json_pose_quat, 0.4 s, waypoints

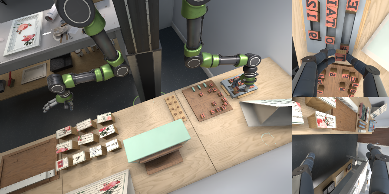R 218 -594 1083, 26 -72 -65, 22 -61 76, 126, tips 0 -75 146, 12 74 147, -12 74 147. L 217 628 929, -4 -1 -100, 97 24 -4, 24, tips 0 21 145, 12 -20 146, -12 -20 146. Base. Camera 611 -22 1799, -46 -2 -89, 15 98 -10
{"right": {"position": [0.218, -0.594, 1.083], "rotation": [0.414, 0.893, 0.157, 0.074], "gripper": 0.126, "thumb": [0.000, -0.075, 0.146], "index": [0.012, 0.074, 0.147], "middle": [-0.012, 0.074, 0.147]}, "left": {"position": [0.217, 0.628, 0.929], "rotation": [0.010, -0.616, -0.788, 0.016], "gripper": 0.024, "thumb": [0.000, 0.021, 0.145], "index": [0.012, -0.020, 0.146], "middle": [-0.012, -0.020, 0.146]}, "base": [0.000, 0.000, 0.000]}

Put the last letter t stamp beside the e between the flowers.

{"right": {"rotation": [0.414, 0.894, 0.157, 0.074]}, "left": {"position": [0.210, 0.713, 0.919], "rotation": [0.011, -0.638, -0.770, 0.017], "gripper": 0.009, "thumb": [0.000, 0.013, 0.142], "index": [0.012, -0.014, 0.144], "middle": [-0.012, -0.013, 0.144]}}
